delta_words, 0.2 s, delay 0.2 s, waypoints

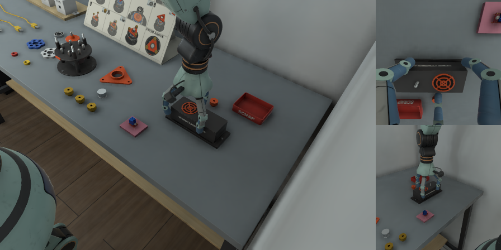R 41 516 533, 0 100 1, -39 0 92, 104, tips 0 -60 147, 52 30 147, -52 30 147. Base. Camera 565, 5 73 69, 100 -7 0

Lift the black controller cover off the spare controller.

R left 2 down 7 away 1 tipaway 0 close 1t500500500i500500500m501500499 B500500500
